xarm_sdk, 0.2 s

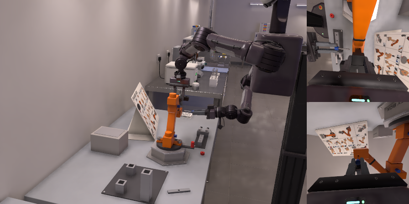R 429 -97 991, 99 9 -14, -9 100 0, 15. L 529 -92 1068, 1 -5 -100, 100 9 0, 35. Base. Camera 98 1473 1525, 34 -90 -29, -93 -36 4
right.set_servo_cartesian([429.0, -97.4, 990.5, 179.7, 82.1, -175.2])
right.set_gripper_position(112)
left.set_servo_cartesian([529.0, -91.7, 1068.4, 179.8, 3.1, 95.3])
left.set_gripper_position(272)
base.move(0.0, 0.0, 0.0)

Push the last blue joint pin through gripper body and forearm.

right.set_servo_cartesian([429.1, -97.2, 990.6, 179.7, 82.1, -175.1])
right.set_gripper_position(0)
left.set_servo_cartesian([528.6, -91.7, 1064.6, 179.8, 3.3, 95.2])
left.set_gripper_position(0)
base.move(0.1, 0.0, 0.0)
